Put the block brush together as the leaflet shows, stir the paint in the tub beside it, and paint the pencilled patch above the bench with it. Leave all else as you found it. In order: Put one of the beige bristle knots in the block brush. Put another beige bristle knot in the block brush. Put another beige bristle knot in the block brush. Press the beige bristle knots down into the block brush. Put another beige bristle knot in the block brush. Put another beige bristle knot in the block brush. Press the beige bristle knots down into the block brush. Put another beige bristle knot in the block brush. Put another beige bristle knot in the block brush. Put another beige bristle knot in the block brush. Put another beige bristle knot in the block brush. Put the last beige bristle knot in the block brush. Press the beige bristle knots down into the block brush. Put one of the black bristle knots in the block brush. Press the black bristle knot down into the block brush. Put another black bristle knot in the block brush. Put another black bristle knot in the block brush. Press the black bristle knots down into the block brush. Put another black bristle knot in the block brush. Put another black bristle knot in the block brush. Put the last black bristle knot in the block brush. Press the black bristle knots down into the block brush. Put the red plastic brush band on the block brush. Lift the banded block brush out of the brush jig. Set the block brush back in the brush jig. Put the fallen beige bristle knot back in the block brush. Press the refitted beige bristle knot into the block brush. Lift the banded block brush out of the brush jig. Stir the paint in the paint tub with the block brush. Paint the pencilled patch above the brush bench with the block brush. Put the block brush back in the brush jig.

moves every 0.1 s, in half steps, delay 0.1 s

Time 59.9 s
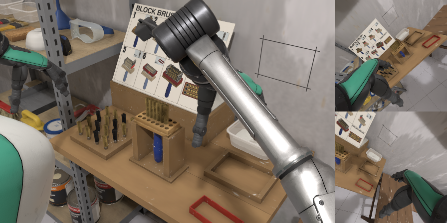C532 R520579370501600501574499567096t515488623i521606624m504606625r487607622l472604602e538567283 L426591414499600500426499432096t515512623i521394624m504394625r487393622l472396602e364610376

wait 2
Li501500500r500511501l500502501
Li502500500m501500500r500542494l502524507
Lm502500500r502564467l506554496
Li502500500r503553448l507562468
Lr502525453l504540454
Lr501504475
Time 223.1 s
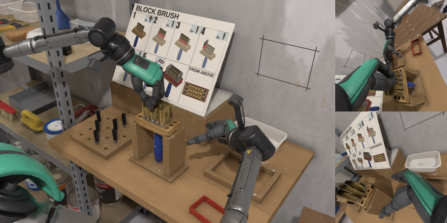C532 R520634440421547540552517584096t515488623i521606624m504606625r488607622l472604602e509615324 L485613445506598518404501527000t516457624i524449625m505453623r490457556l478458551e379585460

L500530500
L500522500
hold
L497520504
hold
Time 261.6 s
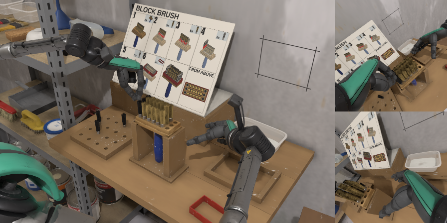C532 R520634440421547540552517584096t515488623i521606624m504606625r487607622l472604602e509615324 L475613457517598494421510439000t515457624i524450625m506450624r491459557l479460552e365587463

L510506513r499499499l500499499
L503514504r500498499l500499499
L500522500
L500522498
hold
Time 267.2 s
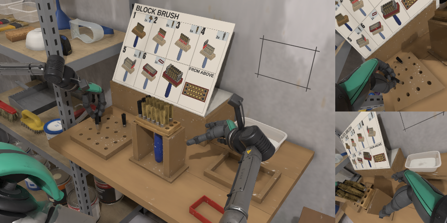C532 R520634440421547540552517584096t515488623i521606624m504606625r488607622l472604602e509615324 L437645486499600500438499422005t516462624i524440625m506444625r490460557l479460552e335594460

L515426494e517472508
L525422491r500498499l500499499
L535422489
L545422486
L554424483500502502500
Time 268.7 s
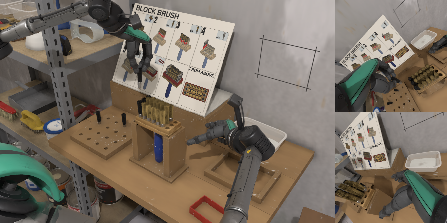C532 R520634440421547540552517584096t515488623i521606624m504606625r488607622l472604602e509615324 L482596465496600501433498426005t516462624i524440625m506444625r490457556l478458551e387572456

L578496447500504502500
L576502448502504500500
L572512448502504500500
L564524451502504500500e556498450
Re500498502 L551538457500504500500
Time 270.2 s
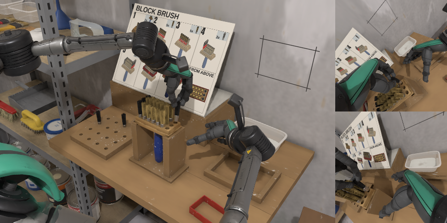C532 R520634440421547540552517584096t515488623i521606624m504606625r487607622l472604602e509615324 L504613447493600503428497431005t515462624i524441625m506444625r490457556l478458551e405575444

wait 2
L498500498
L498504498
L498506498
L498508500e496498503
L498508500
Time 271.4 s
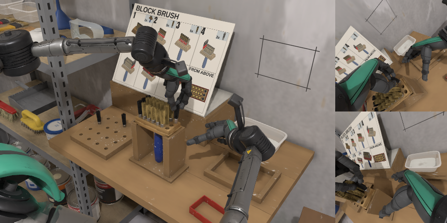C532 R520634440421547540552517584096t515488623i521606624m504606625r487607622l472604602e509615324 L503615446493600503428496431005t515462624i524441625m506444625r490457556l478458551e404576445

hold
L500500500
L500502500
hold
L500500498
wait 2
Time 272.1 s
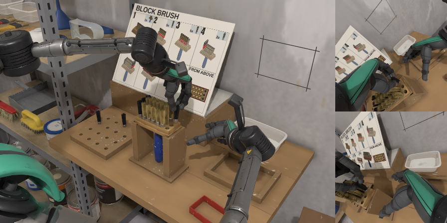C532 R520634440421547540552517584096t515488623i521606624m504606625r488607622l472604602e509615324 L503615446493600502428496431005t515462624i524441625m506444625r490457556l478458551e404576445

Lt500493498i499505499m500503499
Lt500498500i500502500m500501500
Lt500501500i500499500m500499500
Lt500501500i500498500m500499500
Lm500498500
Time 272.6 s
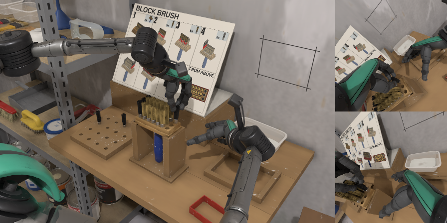C532 R520634440421547540552517584096t515488623i521606624m504606625r488607622l472604602e509615324 L503615446493600503428496431008t515464625i524439625m506443625r490457556l478458551e404576445

Lt500501500
hold
L500494500
L502488500
L502480498
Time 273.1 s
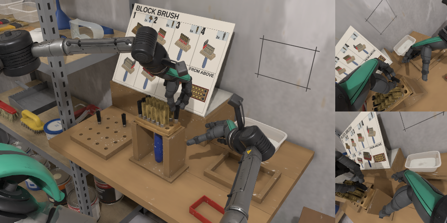C532 R520634440421547540552517584096t515488623i521606624m504606625r488607622l472604602e509615324 L503615446493600502428496430010t515465625i524438625m506441625r490457556l478458551e405576445

L500478498t500501500m500499500r500500503l500501503
L498484498i500501500r500501504
Lt500502500l501502506
L500498500t500501500i500501500m500499500r500502506
Lr500500504l500500503
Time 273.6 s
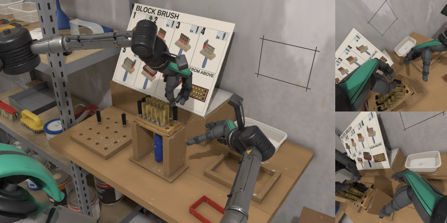C532 R520634440421547540552517584096t515488623i521606624m504606625r488607622l472604602e509615324 L503611446493600503428496430011t515466625i524439625m506440625r490458560l478460555e405574445

L500498500l500500502
L500490500r500500502l500500502
L496482503t500503500i500498500m500497500
L480480515t500507500i500493500m500493500
L460486532500498498500t500507500r500501501
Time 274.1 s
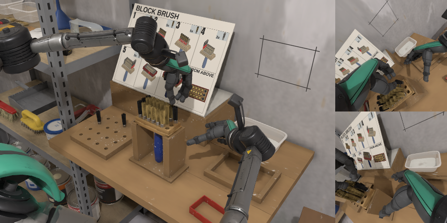C532 R520634440421547540552517584096t515488623i521606624m504606625r488607622l472604602e509615324 L503609447493600503428496431014t515468625i524439625m506438625r490459565l478461559e405574444

L445490545498496498500e447496539
L440494550498496498500
L439492554500496498500
L439498556
L439500560500496500500
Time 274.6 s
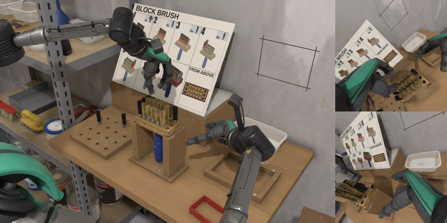C532 R520634440421547540552517584096t515488623i521606624m504606625r487607622l472604602e509615324 L489607459495600502430498428025t515474624i524433625m506433625r490460566l478461559e391574454

L437506561498496498500e435506527
L435510561498496498500
L435514559500496498500
L439526560500496500500
L446532562500496498500
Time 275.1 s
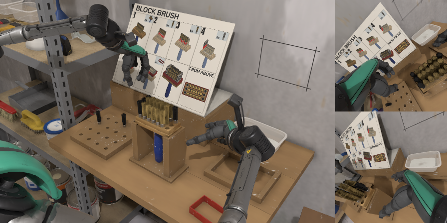C532 R520634440421547540552517584096t515488623i521606624m504606625r488607622l472604602e508614324 L472610475496600501433499426026t515474624i524433625m506433625r490460566l478461559e374576461

L451542559498496498500
L457552556500496498500e455520508
L464562551500496498500
L473570544500496498500
L483576537500496498500
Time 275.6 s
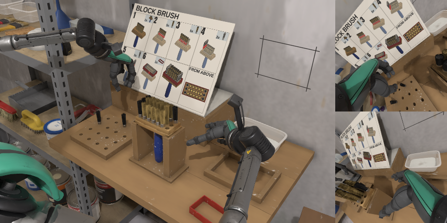C532 R520634440421547540552517584096t515488623i521606624m504606625r488607622l472604602e509615324 L461625491498600500436499423026t515474624i524433625m506433625r490460566l478461559e360584464

L486580528500496498500
L490576517500496498500
L493572511e496522499
L499564506
L501552504
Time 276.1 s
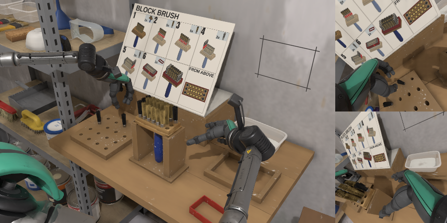C532 R520634440421547540552517584096t515488623i521606624m504606625r488607622l472604602e509615324 L458643496499600500438499422026t515474624i524433625m506433625r490460566l478461559e358591464

L500544500
L500534500
L500524500
L498514500
L498508500
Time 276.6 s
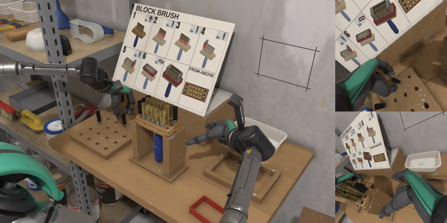C532 R520634440421547540552517584096t515488623i521606624m504606625r488607622l472604602e509615324 L459653496499600500438499422026t515474624i524433625m506433625r490460566l478461559e359595463

hold
hold
Lt500496500i500503500m500503500
Lt500494500i500505500m500505500
Lm500505500
Lt500495500i500505500m500505500
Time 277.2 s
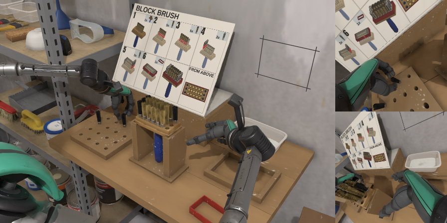C532 R520634440421547540552517584096t515488623i521606624m504606625r488607622l472604602e509615324 L458653496499600500438499422018t515470625i524436625m506436625r490460566l478461559e359595463

Lt500495500i500505500m500505500
Li500505500m500505500
Lt500495500i500505500m500505500
Lt500500499i500501500m500505500
Lm500506500
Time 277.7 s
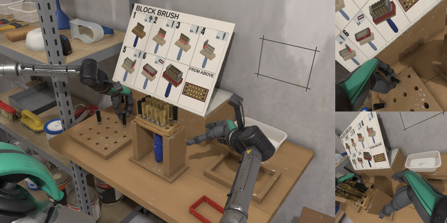C532 R520634440421547540552517584096t515488623i521606624m504606625r488607622l472604602e509615324 L458653496499600500438499422008t515465625i524442626m506443626r490460566l478461559e359595463

Lt500494498i499503499m500502499
Lt501488497i499505498m500502498r500499498l500500498
Lt500491498i499504499m500499498r500500497
Lm500502498l501500497
Lt501492498i499506498m500504498r500500497
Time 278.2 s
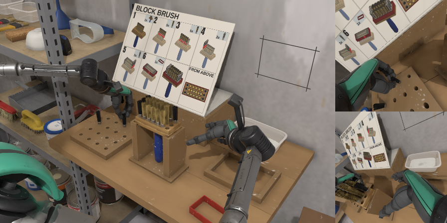C532 R520634440421547540552517584096t515488623i521606624m504606625r488607622l472604602e509615324 L458653496499600500438499422006t515463624i524441626m506443625r490460563l479460557e359595463

L500498500r500500497l501499498
L500496500l500500498
L500490498t502491497r500500497l500500498
L500482498l500500498
L500470500r500499497l500499498
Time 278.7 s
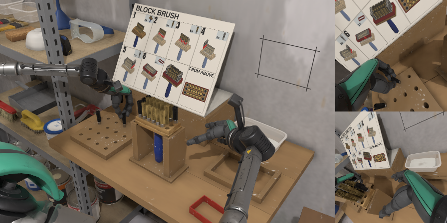C532 R520634440421547540552517584096t515488623i521606624m504606625r488607622l472604602e509615324 L458652496499600500437499422005t515464624i524442626m507444625r490460559l479460554e358595463

L500460500m499504498l500499498
L502448498t501490497l500499498
L499440494i498506498r500499499e499472504
L501430490l500499499
L500426486502500500500i498507498r499499499
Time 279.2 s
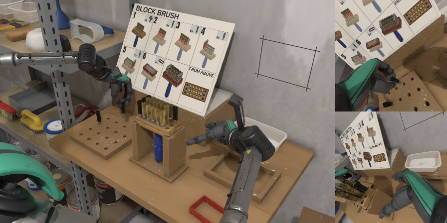C532 R520634440421547540552517584096t515488623i521606624m504606625r487607622l472604602e509615324 L459638495500600500438500422005t515463624i524442626m506445625r490458557l478459551e358589464

L503420477t502490497r499499499
L504418467504500501500
L506418457504500501500t502489496i499508497r500499499e508464499
L510422450504500501500
L513428446504500501500t502489497
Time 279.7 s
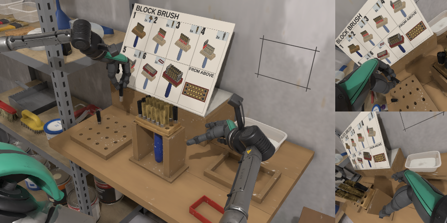C532 R520634440421547540552517584096t515488623i521606624m504606625r488607622l472604602e509615324 L460619488500600503438502422004t515463624i524442626m506445625r490457556l478458551e358583464

L518436439504500501500
L526440434504500501500
L529444432504500499500
L535452427506500499500e547466490
L541456426506500501500
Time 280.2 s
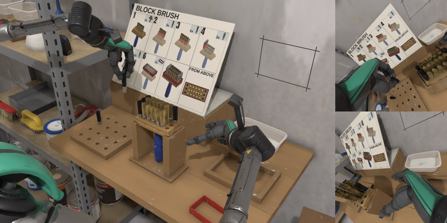C532 R520634440421547540552517584096t515488623i521606624m504606625r487607622l472604602e509615324 L465603471500600507438506422004t515463624i524442626m506445625r490457556l478458551e366576463

L545464426504500501500
L551470427504500499500
L553480428504500499500
L558486432504500501500e570478467
L562494433506500501500
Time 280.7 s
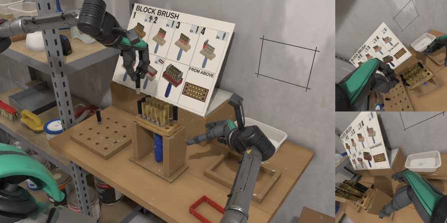C532 R520634440421547540552517584096t515488623i521606624m504606625r488607622l472604602e509615324 L480595450499599512438509422004t515463624i524442626m506445625r490457556l478458551e386567455

L564502435506500499500
L565516441504500499500
L562526450504500499500
L554540463504500499500e550508463
L544550480504500497500
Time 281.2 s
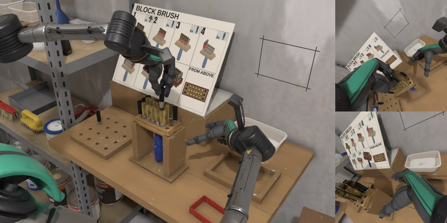C532 R520634440421547540552517584096t515488623i521606624m504606625r488607622l472604602e509615324 L496600436498599517438512422004t515463624i524442626m506445625r490457556l478458551e403567444

L526554497504500497500
L509552511
L501540520502500500500
L499526522
L500516514i498509497m500503499
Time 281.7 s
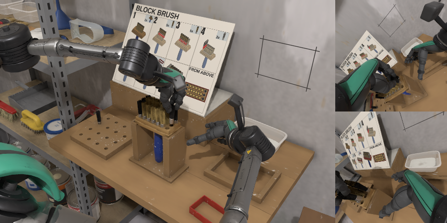C532 R520634440421547540552517584096t515488623i521606624m504606625r488607622l472604602e509615324 L500611438498598519438514423004t515463624i524442626m506445625r490457556l478458551e405572444

L501508508
hold
L498500502
hold
hold
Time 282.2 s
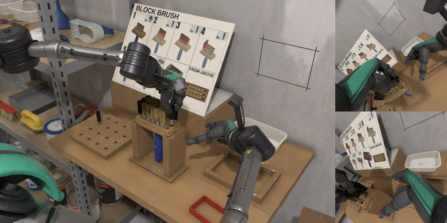C532 R520634440421547540552517584096t515488623i521606624m504606625r488607622l472604602e509615324 L500613440499598519438514423004t515463624i525442626m506445625r490457556l478458551e405573444

hold
L498500500
L498500502
L497504504
L497508504
L498510502
L500510502
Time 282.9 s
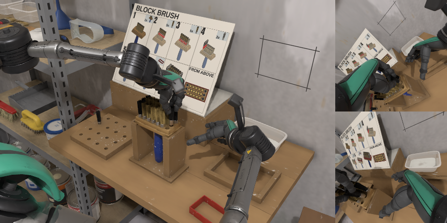C532 R520634440421547540552517584096t515488623i521606624m504606625r488607622l472604602e509615324 L499614440499598519438514423004t515463624i525442626m506445625r490457556l478458551e404574445

L500508500
L498506500
hold
hold
hold
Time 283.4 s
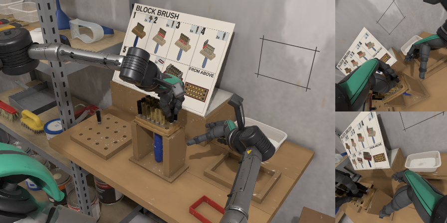C532 R520634440421547540552517584096t515488623i521606624m504606625r488607622l472604602e509615324 L499616441499598519438514423004t515463624i525442626m506445625r490457556l478458551e404575445

L500502500
L500502502
Li497510496m500502499
hold
L498500500
hold
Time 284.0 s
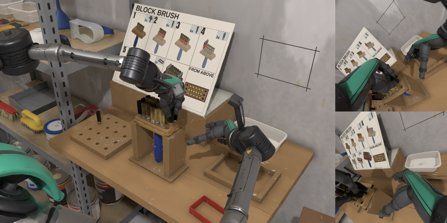C532 R520634440421547540552517584096t515488623i521606624m504606625r488607622l472604602e509615324 L499616441499598519438514423004t515463624i524442625m506445625r490457556l478458551e404575445

Lt501492498i499507498m500501500
Lt501497499i500502499
Lt500501500i500499500m500499500
Lt500501500i499499500m500499500
Lt500502500i499498500m500498500
